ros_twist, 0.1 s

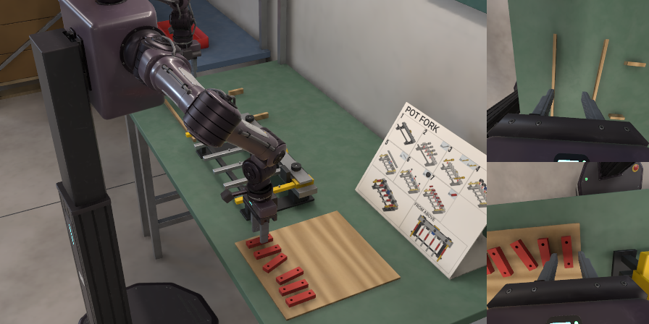R 242 -394 34, 0 0 -100, 10 100 0, 40. L 395 369 149, 0 1 -100, 100 -9 0, 54. Base. Camera -396 -1476 1084, 40 73 -55, 87 -50 -3

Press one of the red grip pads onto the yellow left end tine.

right_twist: {linear: {x: 0.002, y: 0.003, z: -0.063}, angular: {x: 0.00, y: 0.00, z: 0.00}}
right_gripper: {position: 0.040}
left_twist: {linear: {x: 0.000, y: 0.000, z: 0.000}, angular: {x: 0.00, y: 0.00, z: 0.00}}
left_gripper: {position: 0.054}
cmd_vel: {linear: {x: 0.000, y: 0.000}, angular: {z: 0.00}}
